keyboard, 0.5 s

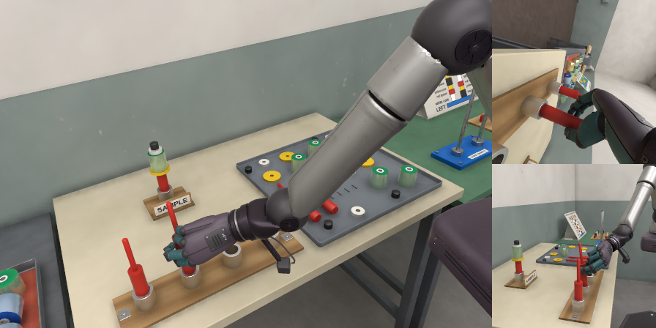R -164 511 522, -65 46 61, -68 0 -73, 22, tips 15 27 124, 24 64 125, 6 64 125, -10 43 56, -22 41 51. Base. Camera 628, -4 53 84, 100 7 0

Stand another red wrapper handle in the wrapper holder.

> d2 f20 s2 i2 j1 x15
